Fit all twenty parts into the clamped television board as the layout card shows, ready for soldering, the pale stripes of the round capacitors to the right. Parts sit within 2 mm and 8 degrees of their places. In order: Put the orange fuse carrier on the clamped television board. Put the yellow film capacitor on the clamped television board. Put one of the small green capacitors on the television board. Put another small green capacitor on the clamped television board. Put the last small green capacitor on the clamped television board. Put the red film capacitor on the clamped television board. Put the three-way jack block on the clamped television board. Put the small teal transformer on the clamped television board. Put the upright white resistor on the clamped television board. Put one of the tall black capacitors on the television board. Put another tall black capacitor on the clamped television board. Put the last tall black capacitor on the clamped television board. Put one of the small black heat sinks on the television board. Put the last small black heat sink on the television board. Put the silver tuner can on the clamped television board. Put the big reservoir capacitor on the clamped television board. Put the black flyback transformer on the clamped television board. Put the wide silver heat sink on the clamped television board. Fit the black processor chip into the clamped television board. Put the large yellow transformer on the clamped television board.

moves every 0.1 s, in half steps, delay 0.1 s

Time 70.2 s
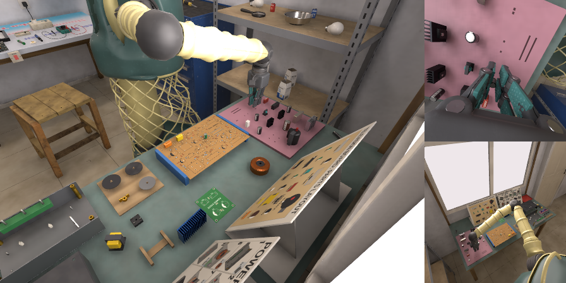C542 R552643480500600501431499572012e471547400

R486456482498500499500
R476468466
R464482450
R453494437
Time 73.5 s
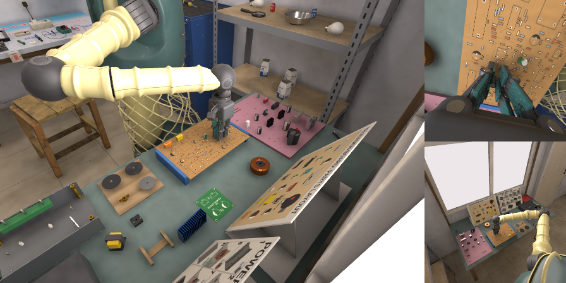C542 R511643421499600500432500573012e396571390

R499512502
R499514502
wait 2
R500512500
R498508499
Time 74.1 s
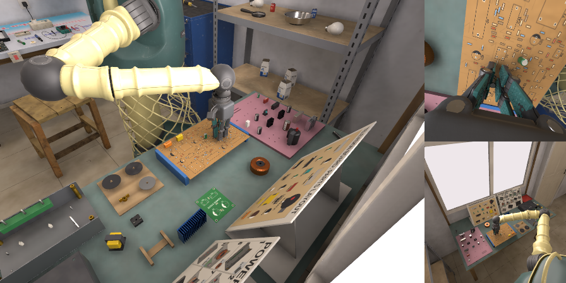C542 R511643421500600500432500573012e396571390

R498504499
R498498499
R498496499500498500500
R500494500
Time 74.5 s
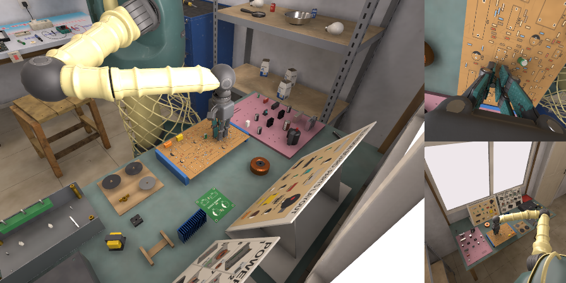C542 R511643421499600500432500573012e396571390

R499496502500500500500
R499498502
hold
hold
hold
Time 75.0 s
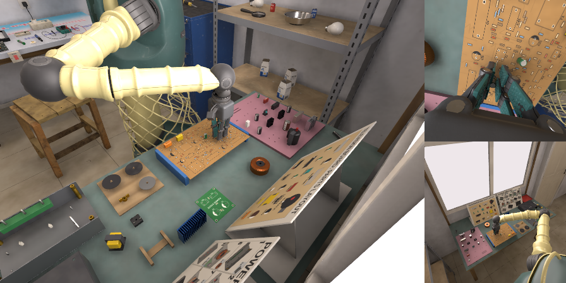C542 R511643420499600500431500573012e395571390

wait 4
R500502500
R500504500
R501506502
R501508502498500499500
R499510502
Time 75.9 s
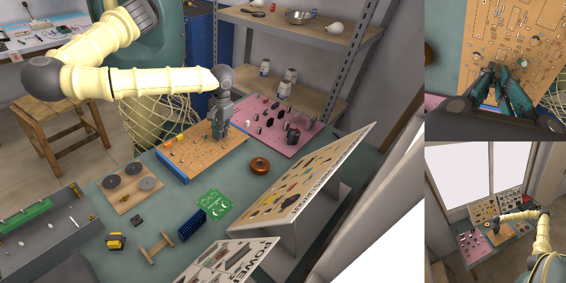C542 R511643420500600500431500573012e395571390

R499510502
hold
hold
hold
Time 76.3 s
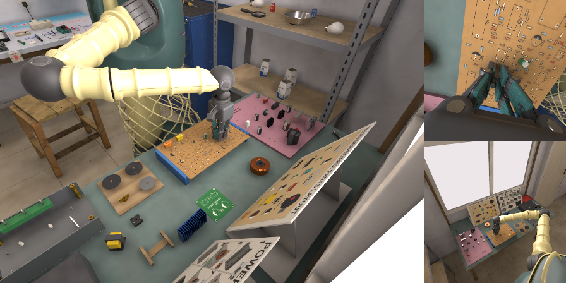C542 R511644420500600499431500573012e395571390

R499504502500500500514
R499504502500500500509
hold
hold
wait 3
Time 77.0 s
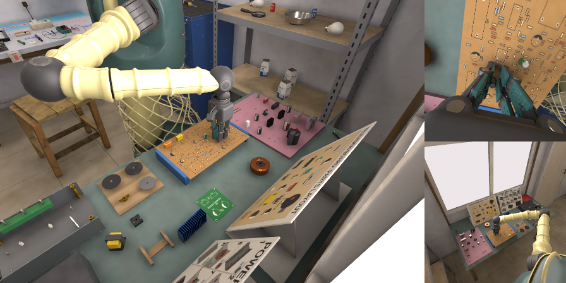C542 R511645421500600499431500573022e395571390

R500498500
hold
hold
hold
R499490502
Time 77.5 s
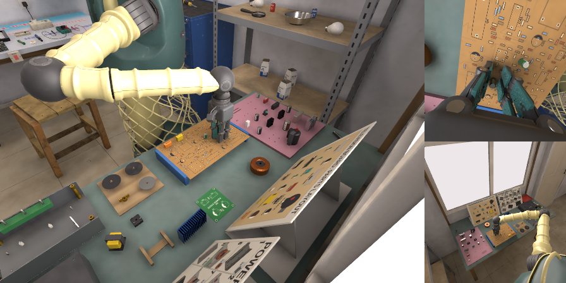C542 R511645420500600499431500573021e395571390

R499482502
R499476502
R501472502
R501470502
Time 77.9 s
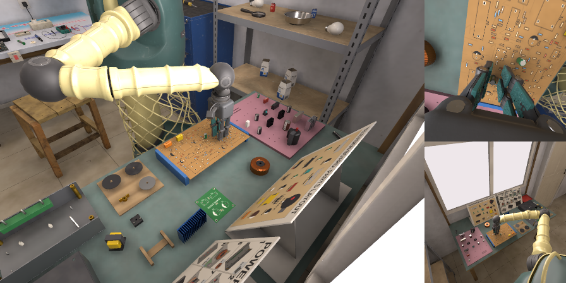C542 R511641421500600499431501573021e395571390

R503472505
R510476515
R519484530500500500504
R528492549
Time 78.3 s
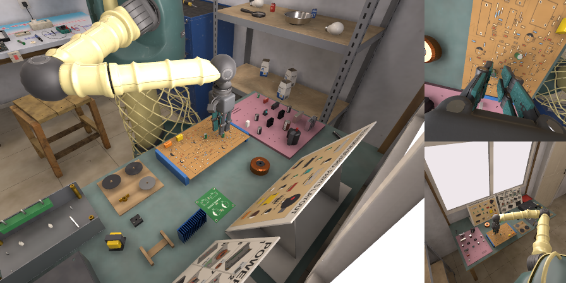C542 R512636423500600499431501573021e396571390

R534498564
R541498576e577464492
R547498586
R549498591502500501500
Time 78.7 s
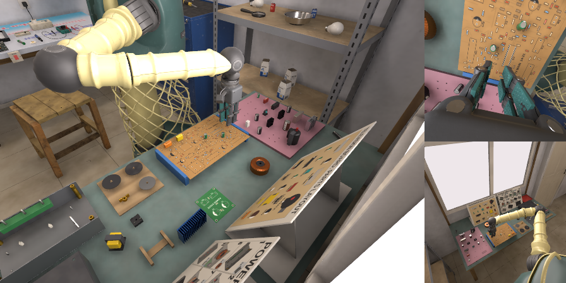C542 R520635437500600499431501573025e409563388

R551496591e603456502
R551498593
R551502593
R551500591
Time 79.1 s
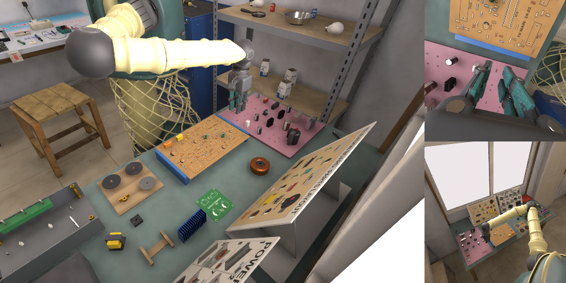C542 R531635457499600499431500573025e432554389

R552496589501500498504
R552498589
R551502591e606478536
R551502593
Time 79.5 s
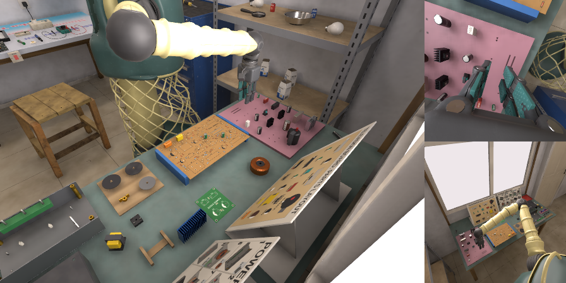C542 R542635476500600499431501573029e456545395

R551500591
R549498586
R543500578502500499503e581492543
R534502564
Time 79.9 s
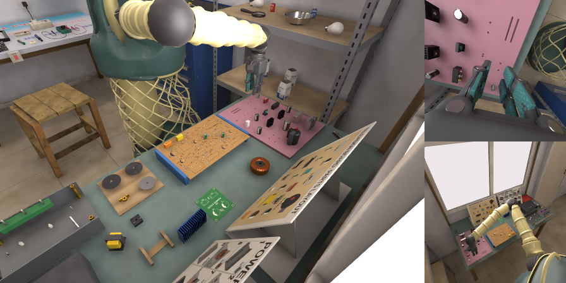C542 R552635495500600499431500573030e479541405

R528504547502500499495
R520512533
R515520521
R509532511
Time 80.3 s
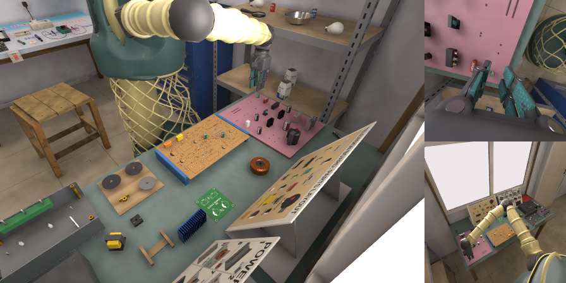C542 R558637504500600500431500573028e490540412

R504540507
R503536505
R502524501
R500510500
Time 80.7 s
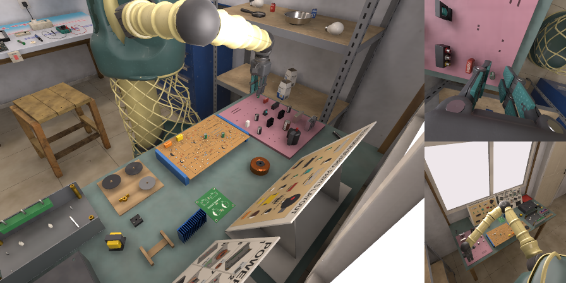C542 R559645506500600500431500573028e494543414

hold
hold
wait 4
R500504500500500500503
R500512500499500502496
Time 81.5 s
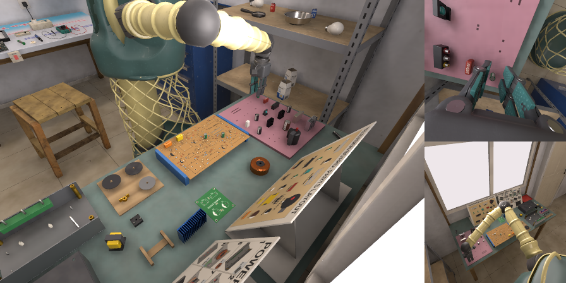C542 R559646506500600500431500573028e494544414

R501520498e506516502
R502526499498498499500
R502522501
R500514500
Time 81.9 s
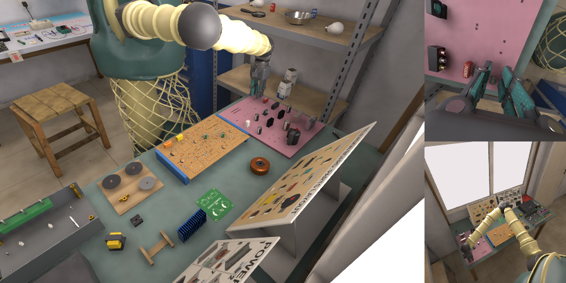C542 R559650505499600500431500572024e495546414

hold
R500502500500500500503
R499500502500500500485
hold
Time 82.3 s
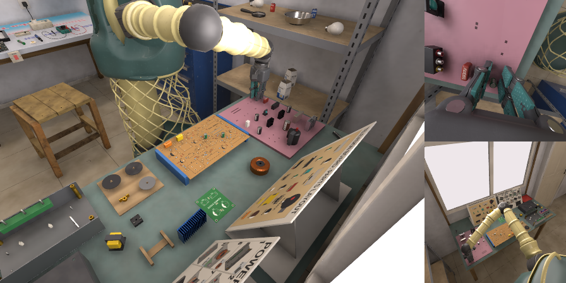C542 R559652505500600500431500572027e496547414

hold
hold
hold
R500500500500500500496
hold
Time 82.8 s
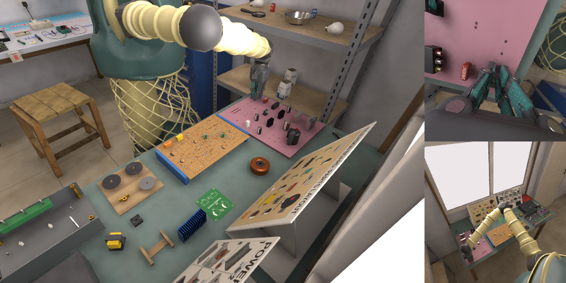C542 R559652505500600500431500572012e496547414

hold
hold
R502492501
R502482501
R499472502
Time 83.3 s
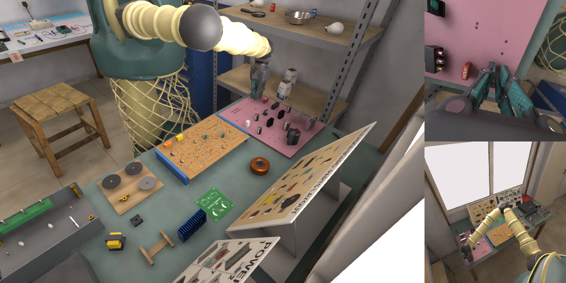C542 R559651505500600500431500572012e496547414

R498464501
R498452499
R497444495
R493450488
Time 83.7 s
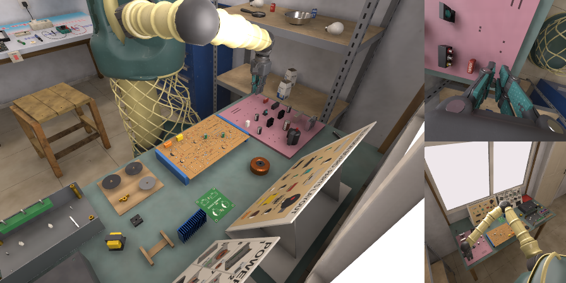C542 R559642505500600500431500572012e494543414

R486464477e467494478
R478478459
R472488442
R462496427
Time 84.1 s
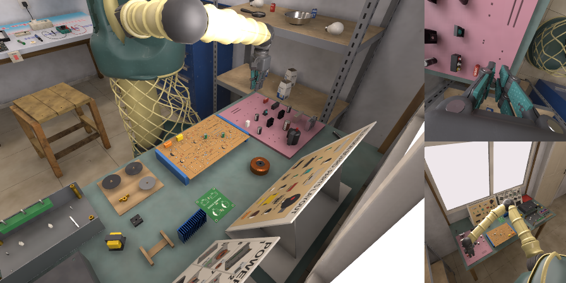C542 R555635498500600500431500572012e486540409

R455500417
R453498414
R455496415e402524458
R455500415
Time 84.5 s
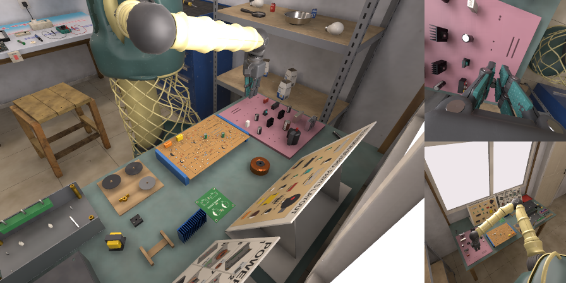C542 R546635480500600500431500572012e467543399

R454502410
R454500410
R454500412
R455500415
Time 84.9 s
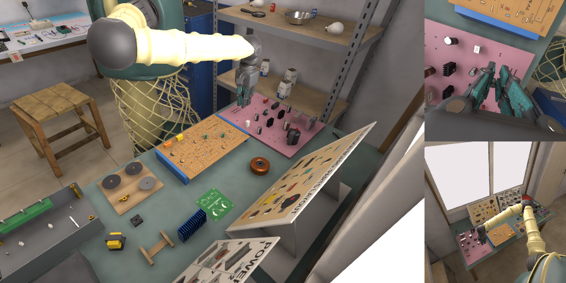C542 R536635461500600500431500572012e445549392

R453500414
R455498417
R457498422
R465500432498502501500
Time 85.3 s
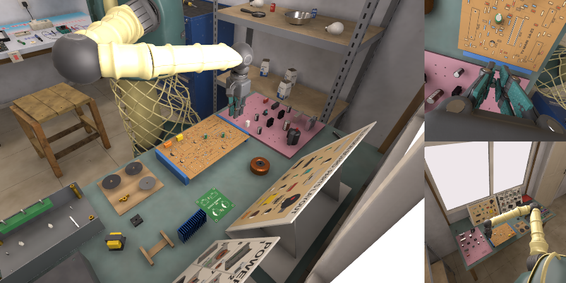C542 R526635443500600500431500572012e423557388

R471502442
R479506457
R483512470
R491520481
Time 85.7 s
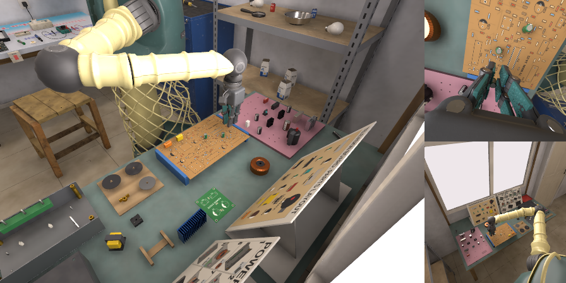C542 R520636431500600500431500573012e410563388

R495526488500500500500
R497526495
R499520498
hold
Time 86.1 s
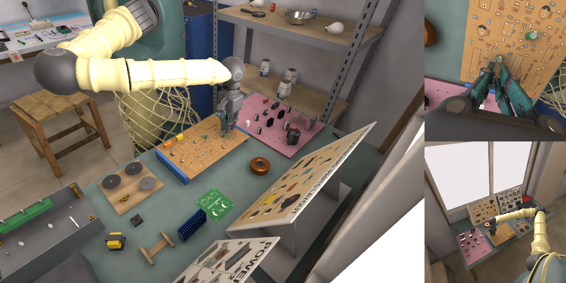C542 R519641429499600500431500573012e407565389

hold
hold
R499500502
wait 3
R501502502
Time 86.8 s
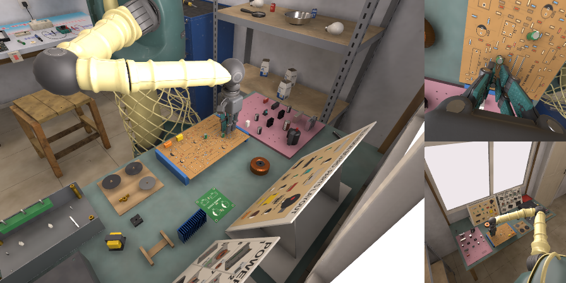C542 R519642429500600500431500573012e407565389

R501504502
R500506500
R500506500
R500506500
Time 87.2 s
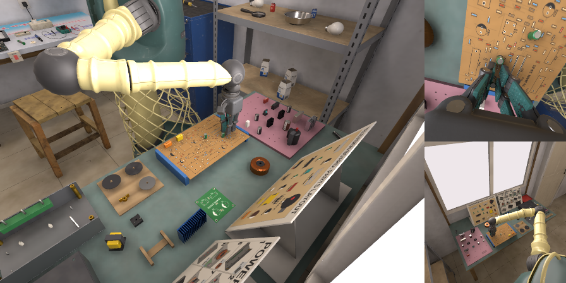C542 R519643429500600500431500573012e408565388

R499508502
R499510502
R500510500
hold
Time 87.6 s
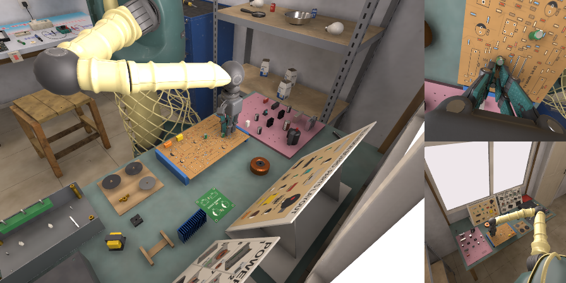C542 R519644429500600500431500573012e408565388

hold
hold
R500502500500500500515
R500502500500500500509
hold
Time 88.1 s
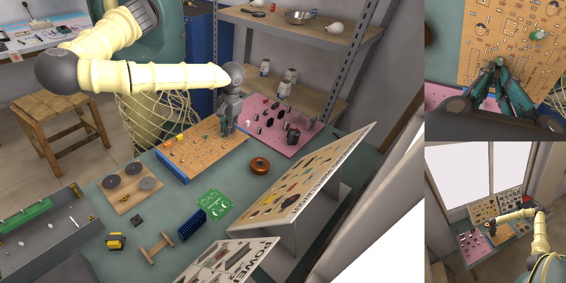C542 R519645429500600500431500573021e408565388

hold
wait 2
R499500502
hold
hold
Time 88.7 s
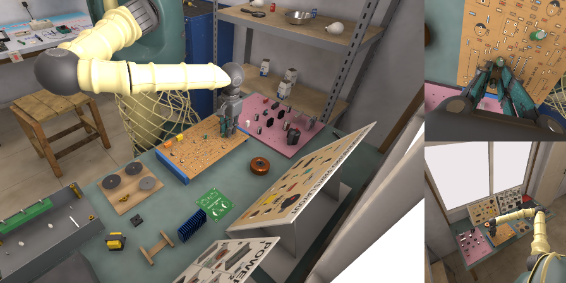C542 R519645429500600500431500573021e408565388

hold
R500492500
R500482500
R502474501
R502470501
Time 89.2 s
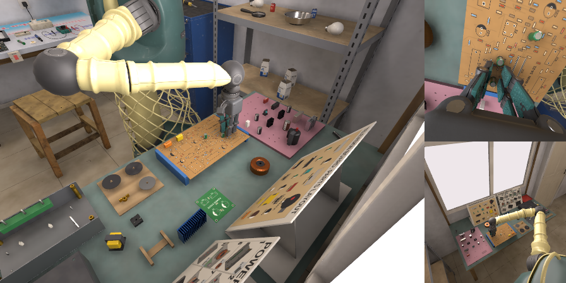C542 R519643428500600500431500573021e407565388

R499468502
R501468504
R510476515
R521484529500500500504
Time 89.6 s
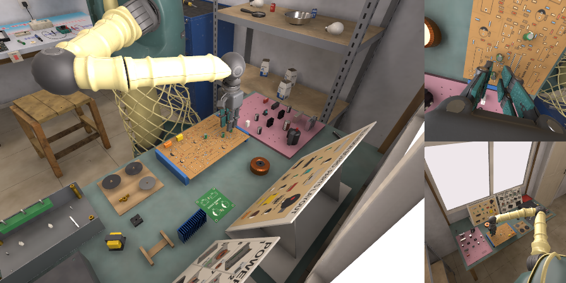C542 R520636429500600500431500573021e407565389

R533492545
R542498557500500500497
R551500570e591464501
R557500578
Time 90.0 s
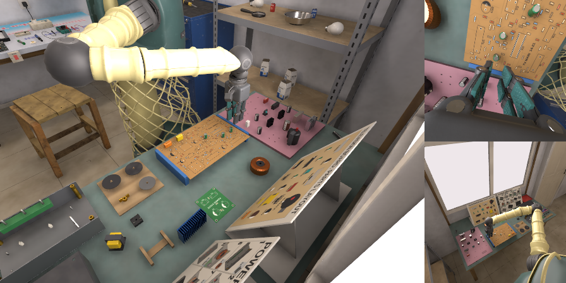C542 R527635439500600500431500573023e418559388

R563502586500500500500
R563502586
R562494584
R560496583501500498505
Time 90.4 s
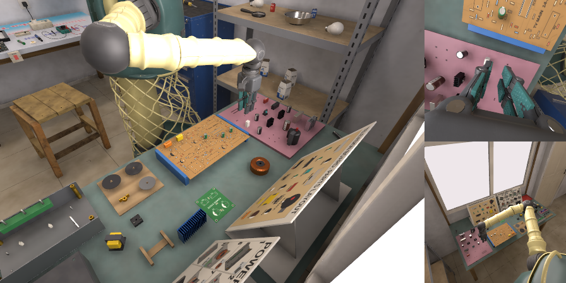C542 R540635456499600499431500573023e441551390

R560498583
R562500584502500499503
R562500584
R560500581
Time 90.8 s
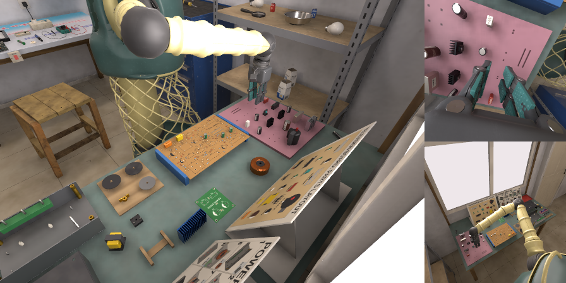C542 R553635474499600500431500573025e464544397

R558500576
R550500572
R542502557
R534508543
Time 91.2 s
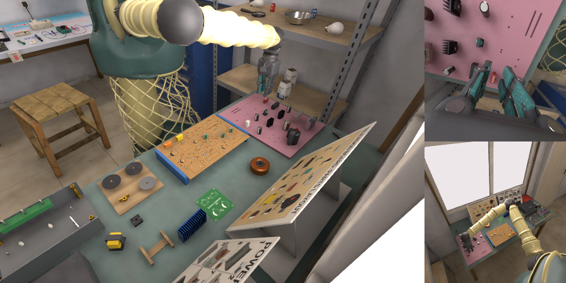C542 R565635491499600500431500573026e484540407

R523514529500500500504
R513522520
R507530510e512520508
R505536505
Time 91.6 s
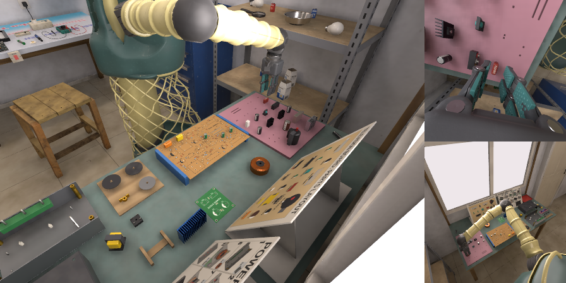C542 R569639496499600500431500573030e492541413

R501532502501500498497
R502520501
hold
hold
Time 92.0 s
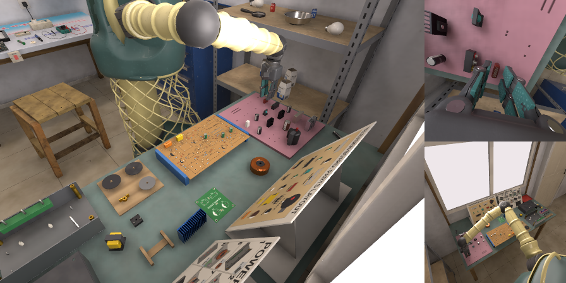C542 R570645497500600500431500573027e494544414

hold
hold
R499500502
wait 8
R498506499500500500503
R496512499500500500496
